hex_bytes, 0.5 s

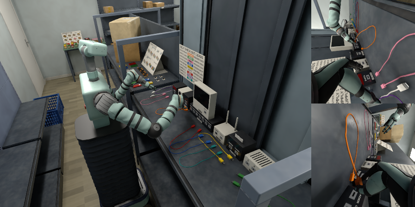R 163 810 1208, 60 76 22, -36 1 93, 5, tips 13 27 105, 13 51 106, 5 38 53. L -90 763 1470, 49 72 50, -72 0 69, 81, tips 13 10 103, 18 -89 104, 3 -90 105. Base. Camera 882, -4 53 85, 100 7 0

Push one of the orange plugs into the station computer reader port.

7FC8029A77B18DB7F1FFF800800800800800800800800800800800800800800800000800800800800800800800800800800800800
